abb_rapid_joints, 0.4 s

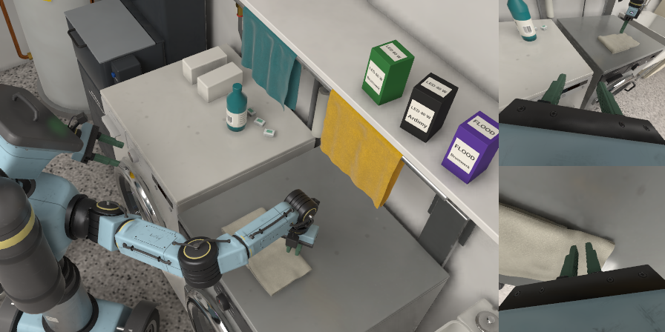R joints 55 120 -65 79 107 -88 -28, 129 -738 45, 0 -1 -100, -17 -98 1, 15. L joints 72 6 -60 129 -125 70 31, 270 -170 148, 17 -88 -45, -99 -15 -7, 58. Torso joints 116. Camera -727 -746 1422, 63 11 -77, 21 -98 3
T_ROB_R: MoveAbsJ [55.3,120.4,-64.6,79.1,106.8,-87.7,-27.8], vmax, fine, tool0;
T_ROB_R: g_MoveTo 15.3;
T_ROB_L: MoveAbsJ [72.4,5.8,-60.4,128.9,-124.7,70.2,30.8], vmax, fine, tool0;
T_ROB_L: g_MoveTo 58.3;
Set_torso [115.6];

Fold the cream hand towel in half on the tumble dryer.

T_ROB_R: MoveAbsJ [54.3,125.0,-62.8,94.1,109.4,-85.4,-0.1], vmax, fine, tool0;
T_ROB_R: g_MoveTo 26.3;
T_ROB_L: MoveAbsJ [72.4,5.8,-60.4,128.9,-124.7,70.2,30.9], vmax, fine, tool0;
